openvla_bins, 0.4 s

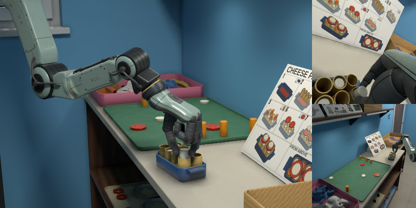R 75 120 1313, 5 98 21, 95 2 -32, 10, tips 20 35 148, 22 74 150, 8 54 76, -13 51 67. Base. Camera 501, -2 -97 -23

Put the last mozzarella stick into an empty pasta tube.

128 130 129 128 128 128 0 128 128 128 128 128 128 128 128 128 128 128 128 128 128 128
